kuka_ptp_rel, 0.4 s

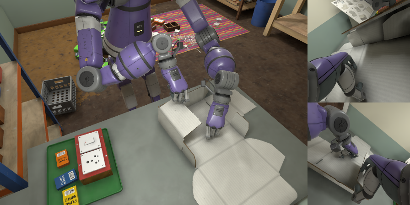R joints 54 26 -54 124 20 -106 63, 414 -53 119, -8 0 -100, 100 -5 -8, 28, tips 16 17 107, 17 75 107, 6 44 75, -10 40 66. L joints 56 14 -43 69 49 -58 -24, 555 14 -1, 1 0 -100, -61 79 -1, 29, tips 15 -16 107, 16 -77 108, 6 -44 74, -10 -41 66. Torso joints 500. Base. Camera 820 -409 677, -58 35 -74, 54 84 -3

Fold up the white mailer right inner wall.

R: PTP_REL {A1 0.11, A2 -0.11, A3 -0.20, A4 -0.21, A5 -0.03, A6 -0.20, A7 -0.22}
R: GRIP(28.2)
R: SET_index({index_x -0.2, index_y 1.6, index_z 0.1})
L: PTP_REL {A1 0.01, A2 -0.01, A3 0.00, A4 -0.05, A5 0.02, A6 0.01, A7 -0.03}
L: GRIP(30.7)
